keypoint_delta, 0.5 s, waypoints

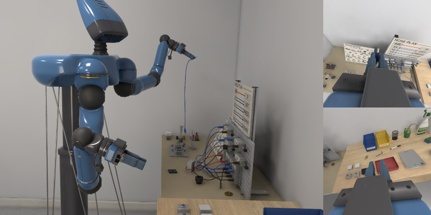R -58 387 1076, 92 37 -7, -7 0 -100, 19. L 214 30 2298, 87 50 -1, 0 -1 -100, 14. Base. Camera 785, 1 17 99, 100 -3 0

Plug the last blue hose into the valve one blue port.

R500501498500500500500500500 L500499497500499514500499487 B500500500
